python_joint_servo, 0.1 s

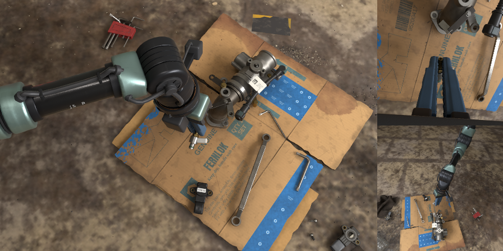R joints 65 11 -39 80 3 -76 133, 418 -241 75, 17 -16 -97, 34 -92 21, 6. Torso joints 17. Camera 202 -408 801, 27 23 -93, 70 -72 2
arm.servo_j([1.142, 0.195, -0.688, 1.398, 0.057, -1.328, 2.323])
arm.gripper.move(0.006)
torso.move(0.017)

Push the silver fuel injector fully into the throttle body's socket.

arm.servo_j([1.210, 0.046, -0.631, 1.561, 0.071, -1.187, 2.306])
arm.gripper.move(0.000)
